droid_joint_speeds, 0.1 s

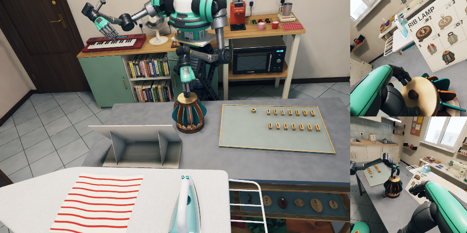R joints 60 40 -23 78 106 -103 -22, 468 -207 1267, -34 34 -88, 42 89 18, 96, tips 15 -12 123, 21 106 124, 4 106 125, -13 107 122, -28 104 102. L joints 12 19 -6 114 -9 -100 49, 467 308 1021, 1 -1 -100, -70 -72 0, 58, tips 15 -10 124, 23 -84 125, 6 -82 125, -10 -40 66, -21 -39 59. Torso joints 405. Base. Camera 1289 1050 1764, -53 -56 -63, -64 76 -13

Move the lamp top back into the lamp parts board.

[0.00, 0.00, 0.00, 0.01, 0.00, 0.00, 0.00, 0.00, 0.000, 0.000, 0.000, 0.000, 0.000, 0.000, 0.000, 0.000, 0.000, 0.000, 0.000, 0.000, 0.000, 0.000, 0.000, -0.08, -0.02, -0.01, -0.07, -0.03, 0.14, 0.05, 0.49, 0.000, 0.000, 0.000, 0.000, 0.010, 0.000, 0.000, 0.011, 0.000, -0.010, 0.000, -0.002, -0.003, 0.002, 0.017, 0.000, 0.000, 0.000, 0.00]
